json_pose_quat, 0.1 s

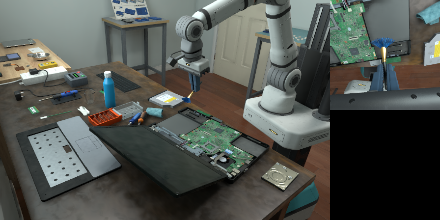R 542 29 161, -22 -6 -97, 27 -96 0, 6. Base. Camera 1002 771 546, -36 -79 -49, -91 40 2
{"arm": {"position": [0.542, 0.029, 0.161], "rotation": [0.016, 0.984, 0.134, -0.115], "gripper": 0.006}, "base": [0.000, 0.000, 0.000]}

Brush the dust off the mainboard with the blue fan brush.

{"arm": {"position": [0.534, 0.060, 0.158], "rotation": [0.018, 0.980, 0.145, -0.132], "gripper": 0.000}}
